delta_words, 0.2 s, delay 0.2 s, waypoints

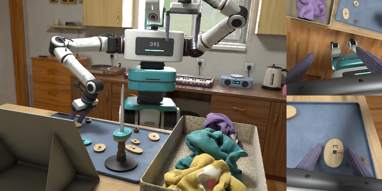R -330 492 1280, -48 82 31, 55 0 84, 73. L 188 59 1330, 0 100 0, -100 0 -2, 128. Base. Camera 514, 1 25 97, 100 -4 0

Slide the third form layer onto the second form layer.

R up 1 tipaway 0 close 27 L right 0 B499500500
